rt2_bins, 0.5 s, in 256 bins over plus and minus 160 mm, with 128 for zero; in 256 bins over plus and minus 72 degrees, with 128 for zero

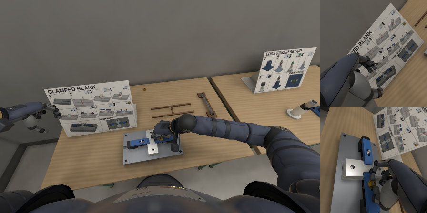R 355 -10 81, -4 -2 -100, 37 93 -3, 1, tips 7 36 106, 28 58 108, 6 44 72, -10 41 64, -22 40 58. L 351 430 273, 0 0 -100, -98 18 0, 49, tips 15 -15 124, 24 -78 125, 6 -79 125, -10 -40 66, -21 -39 60. Base. Camera 124 -1 680, 59 -1 -80, -1 -100 0

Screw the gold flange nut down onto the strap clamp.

0 128 128 128 128 128 128 255 132 126 128 125 129 128 128 128 128 128 128 128 128 128 128 128 128 128 128 128 128 125 128 128 128 128 128 128 128 128 128 128 128 128 128 128 128 128 128 128
